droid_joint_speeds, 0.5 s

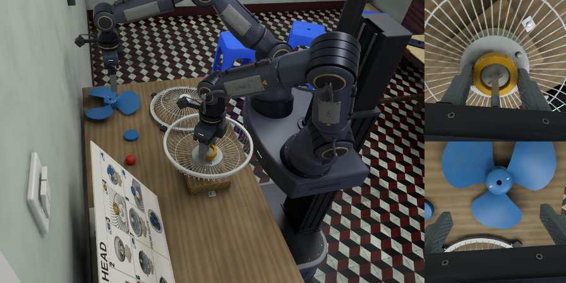R joints 0 49 -9 55 -14 75 -3, 618 -290 932, 0 0 -100, 1 -100 0, 110. L joints -8 26 19 115 -33 55 7, 376 93 919, 0 0 -100, -67 -75 0, 54. Torso joints 480. Base. Camera 623 794 1678, -25 -67 -70, -96 27 9

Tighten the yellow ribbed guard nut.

[0.00, 0.00, 0.00, 0.00, 0.00, 0.00, 0.00, 0.00, 0.20, 0.04, 0.26, 0.00, -0.13, 0.06, -1.25, 0.54, 0.000, 0.000, 0.000, 0.000]
